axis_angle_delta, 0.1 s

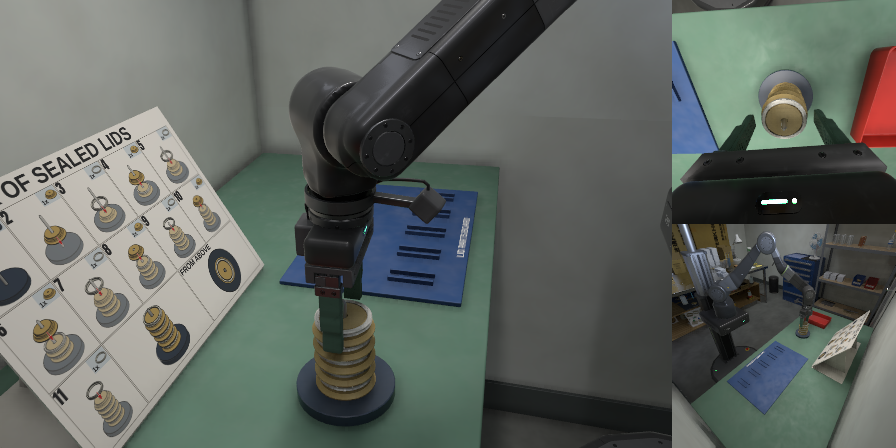R 555 326 870, 2 -3 -100, -9 100 -3, 84. Base. Camera 387 800 1226, 31 -84 -44, -94 -33 -4

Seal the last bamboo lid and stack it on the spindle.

position: 0.0 0.0 0.3
base: 0.0 0.0 0.0
